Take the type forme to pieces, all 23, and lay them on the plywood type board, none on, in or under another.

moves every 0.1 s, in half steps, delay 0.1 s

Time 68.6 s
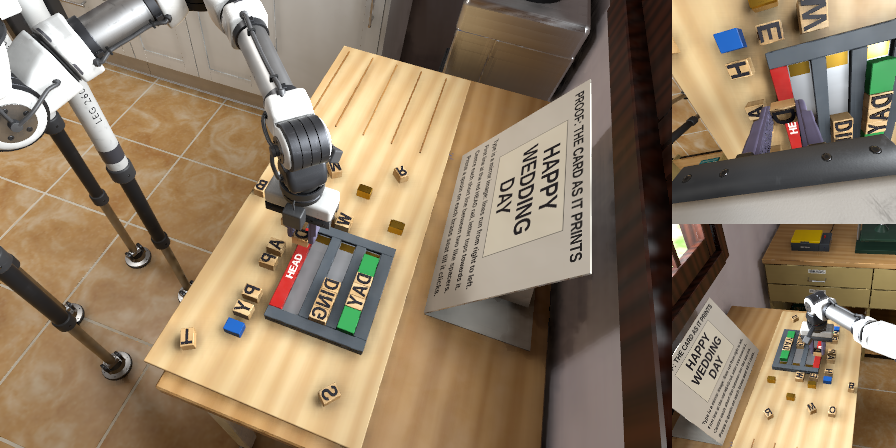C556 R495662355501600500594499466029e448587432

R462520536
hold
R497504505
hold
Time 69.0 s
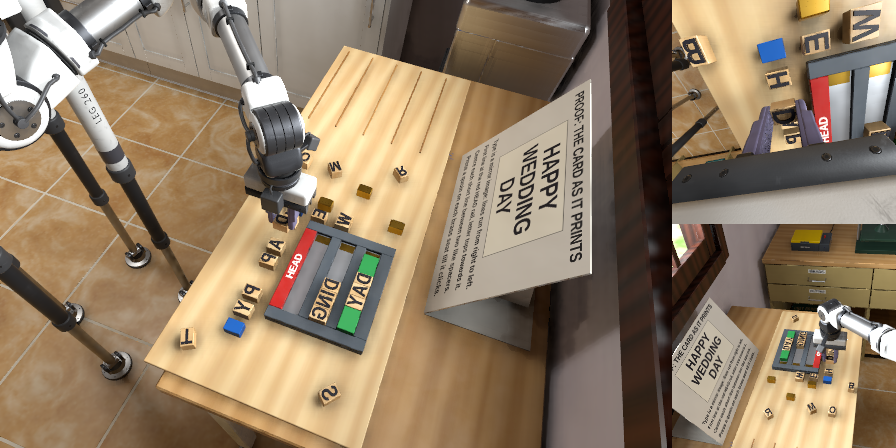C556 R487665363500600500594500466029e441588439

R500500500
R500504500
R500526500
R500548500
R502548499
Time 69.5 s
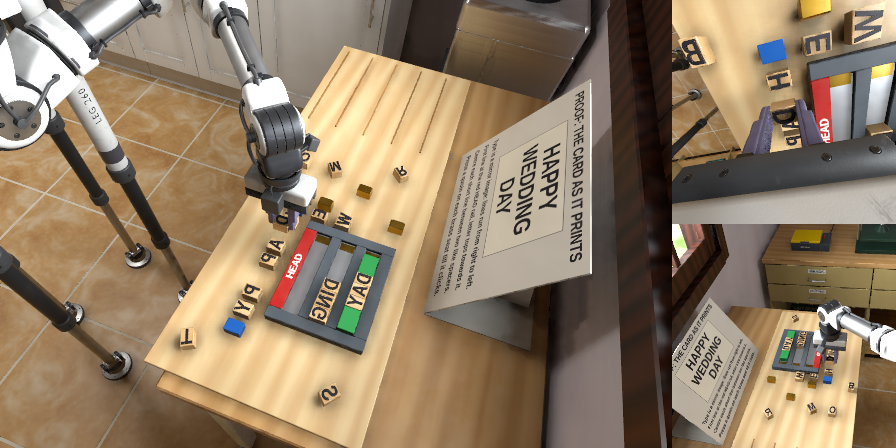C556 R487666363500600500594500466029e441589439

R502530499500500500515
R499512498499500498511
hold
R500500500500500500500
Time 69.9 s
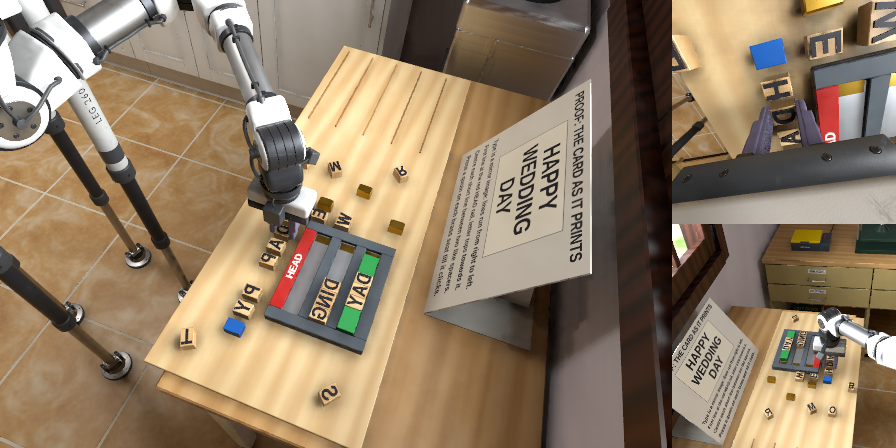C556 R487673363500600500594500466029e443593439

hold
R500500500
hold
hold
R500482500e497484497
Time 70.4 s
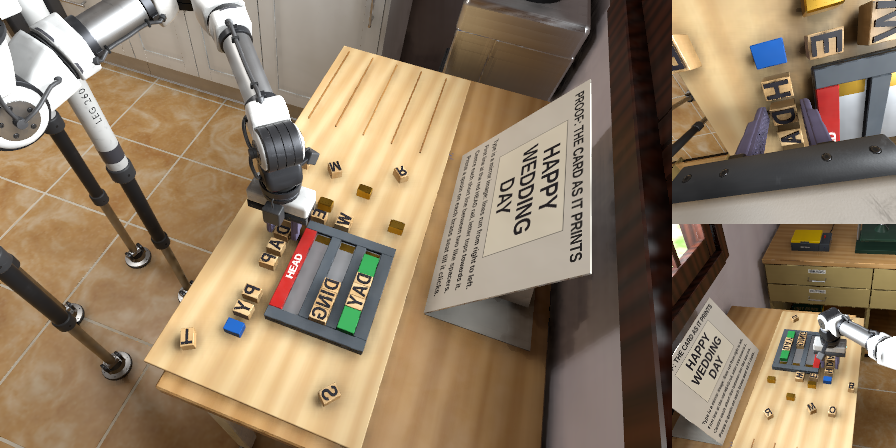C556 R487673363500600500594500466040e443593439

R503466497e494476499
R513456484e507476487
R528460467e526484471
R544472446e546492452
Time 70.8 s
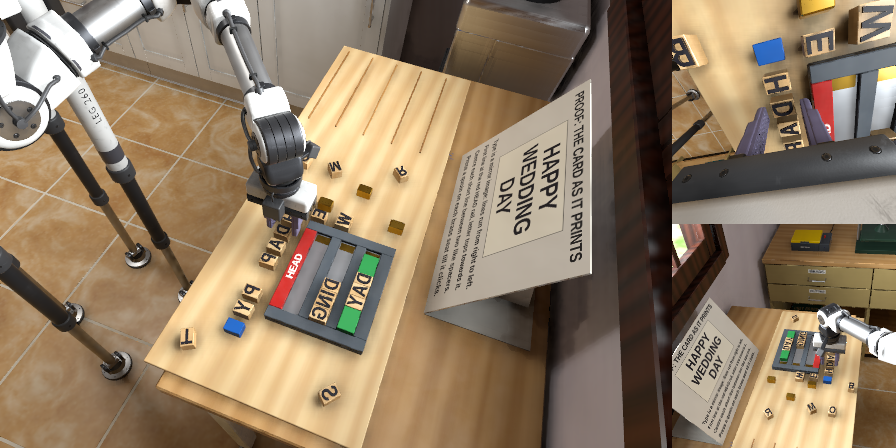C556 R488667361500600500594500466040e444589436

R554484433e559502439
R558494425e563508431
R559498424e560510428
R559500424e555512428
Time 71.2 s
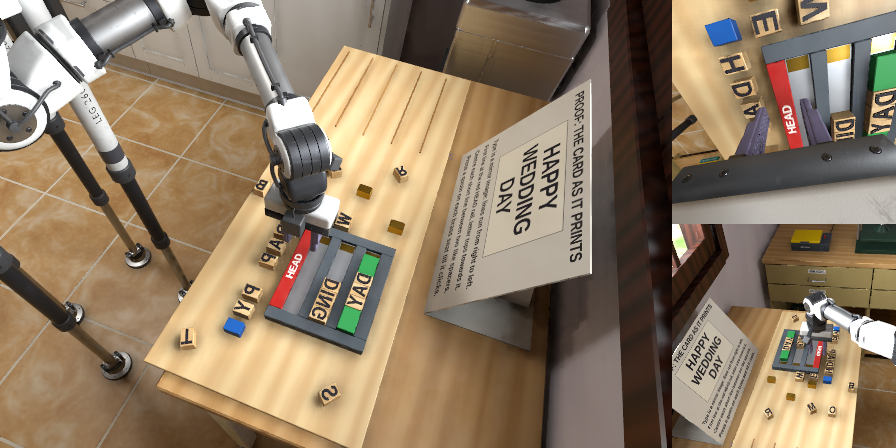C556 R497664350500600500594500466040e453589427

R557500428e549512427
R544506444
R529512463
R515522483
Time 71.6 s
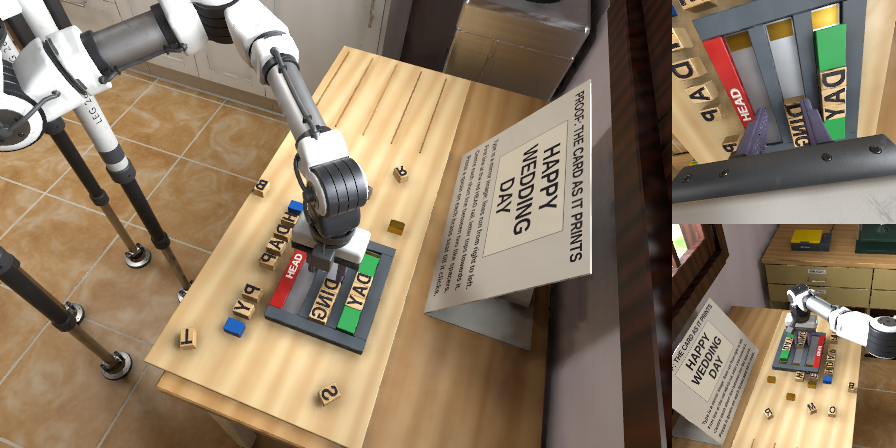C556 R508664335499600500594501466040e463592413

R506528495
R500526500
R500518500
R500510500
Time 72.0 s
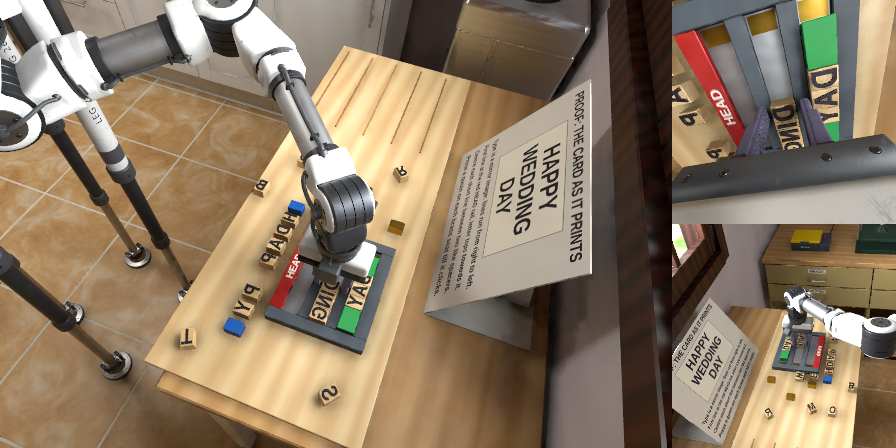C556 R510669333500600500594500466040e465595410

R500504500
hold
hold
hold
R500500500500500500482
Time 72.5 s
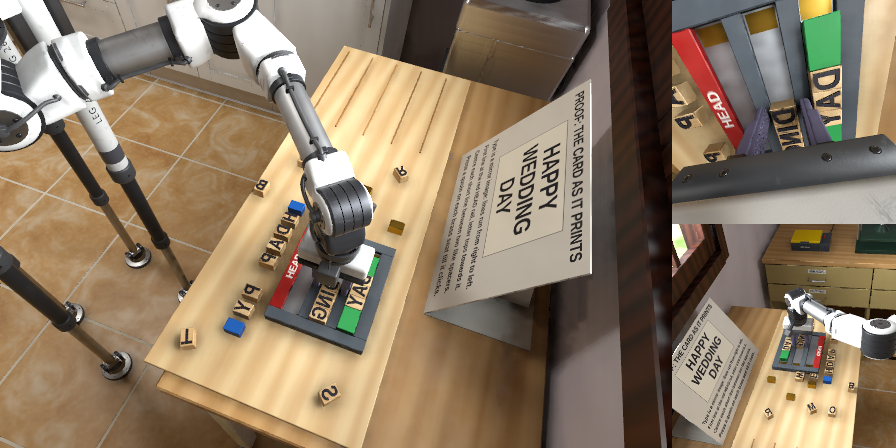C556 R510670333500600500594500466040e465596410

hold
hold
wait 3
R500498500
R501488502500500500490
